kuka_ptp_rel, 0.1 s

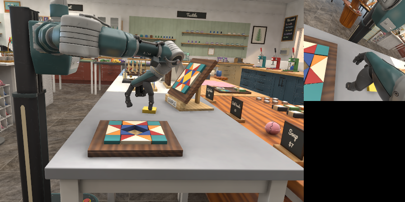R joints 89 60 -95 99 123 -100 -112, 408 -236 65, -1 0 -100, -89 46 0, 70, tips 15 4 124, 23 89 125, 7 89 125, -10 40 66, -22 39 60. Torso joints 655. Base. Camera 387 -1028 261, 8 97 -22, 100 -7 5

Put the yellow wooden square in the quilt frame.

PTP_REL {A1 0.30, A2 -4.49, A3 -0.60, A4 -1.43, A5 0.13, A6 0.69, A7 -0.20}
GRIP(69.8)
SET_torso({t1 2.4})
